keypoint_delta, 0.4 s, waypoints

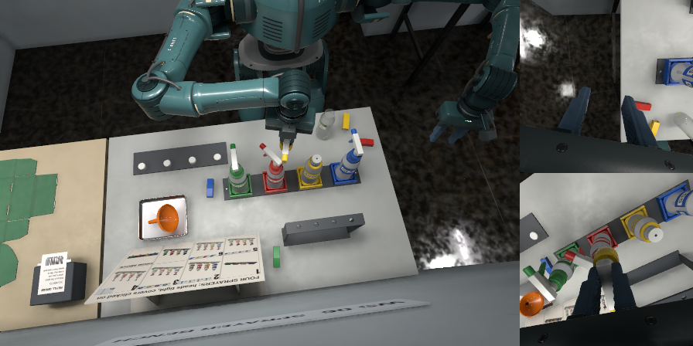R 61 721 361, 0 100 0, 99 0 -13, 15. L 498 768 381, -2 99 -14, -99 0 13, 40. Base. Camera 1021, -1 94 34, 100 1 0

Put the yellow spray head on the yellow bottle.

R575515490507500488493500512 L500499501499500498500500498 B500500500
